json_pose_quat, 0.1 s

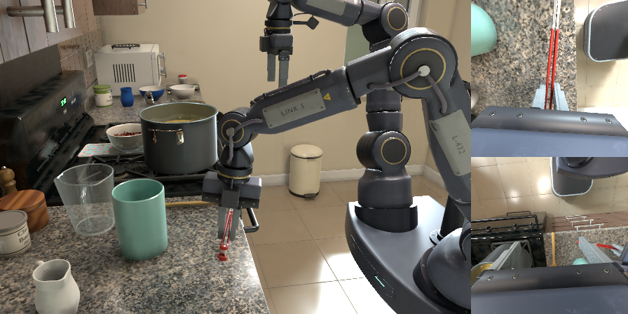R 339 -289 345, 0 0 -100, 0 100 0, 110. L 516 28 102, 12 4 -99, -97 24 -11, 13. Camera 597 687 539, -14 -92 -38, -99 15 0
{"right": {"position": [0.339, -0.289, 0.345], "rotation": [0.001, 0.000, -1.000, -0.001], "gripper": 0.110}, "left": {"position": [0.516, 0.028, 0.102], "rotation": [0.061, -0.617, 0.784, -0.021], "gripper": 0.013}}

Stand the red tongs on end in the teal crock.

{"right": {"rotation": [0.001, 0.000, -1.000, 0.000]}, "left": {"position": [0.523, 0.028, 0.121], "rotation": [0.079, -0.595, 0.799, -0.029], "gripper": 0.000}}
